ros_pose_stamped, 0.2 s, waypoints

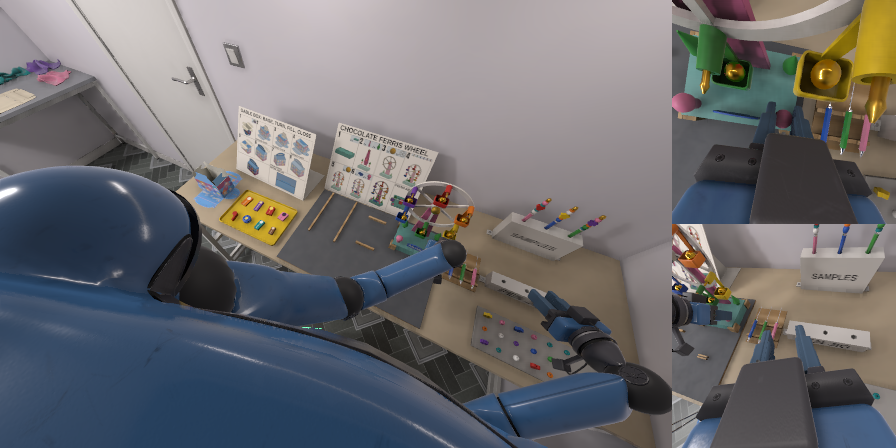R 480 -393 218, 80 28 -53, 33 -94 0, 33. L 587 -136 76, 52 -1 -85, -2 -100 0, 24. Base. Camera 93 30 823, 49 24 -84, 44 -90 0
right_pose: {position: {x: 0.4802, y: -0.3927, z: 0.2183}, orientation: {x: -0.862, y: -0.149, z: -0.478, w: 0.082}}
right_gripper: {position: 0.0327}
left_pose: {position: {x: 0.5869, y: -0.1361, z: 0.0760}, orientation: {x: 0.963, y: -0.008, z: 0.271, w: 0.000}}
left_gripper: {position: 0.0241}
base: {forward: 0.0000, left: 0.0000, turn_left: 0.000}

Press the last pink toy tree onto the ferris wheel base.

left_pose: {position: {x: 0.5871, y: -0.1362, z: 0.0717}, orientation: {x: 0.963, y: -0.009, z: 0.271, w: 0.000}}
left_gripper: {position: 0.0182}
base: {forward: 0.0001, left: 0.0000, turn_left: 0.000}
